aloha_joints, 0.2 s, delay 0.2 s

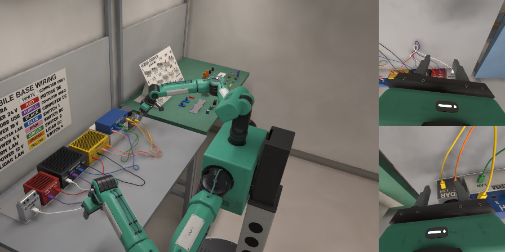R joints 105 52 -113 84 89 -62 33, 729 -392 92, 36 0 -93, 0 100 0, 62. L joints 100 93 -86 124 93 -78 11, 469 449 173, 38 -14 -91, 35 94 0, 59. Torso joints 545. Base. Camera -147 1189 1178, 28 -80 -53, -92 -39 9
[1.745, 1.627, -1.500, 2.162, 1.620, -1.362, 0.193, 0.54, 1.841, 0.910, -1.975, 1.470, 1.555, -1.079, 0.574, 0.56, 0.545, 0.000, 0.000, 0.000]

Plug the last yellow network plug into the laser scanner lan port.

[1.745, 1.628, -1.500, 2.163, 1.620, -1.361, 0.194, 0.54, 1.879, 0.995, -1.973, 1.583, 1.541, -1.104, 0.555, 0.84, 0.545, 0.000, 0.000, 0.000]
